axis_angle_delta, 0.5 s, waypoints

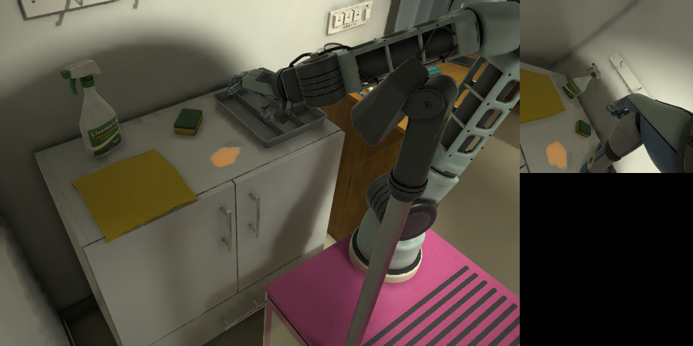R 532 196 1063, 45 -5 -89, 83 37 41, 81, tips 13 -10 103, 18 89 104, 3 89 105, -11 90 102, -24 88 86. Camera -134 652 1592, 60 -44 -67, -58 -81 2

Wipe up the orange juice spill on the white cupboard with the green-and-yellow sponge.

position: 11.1 1.8 -4.3; rotation: -0.89 0.32 0.33 11.7
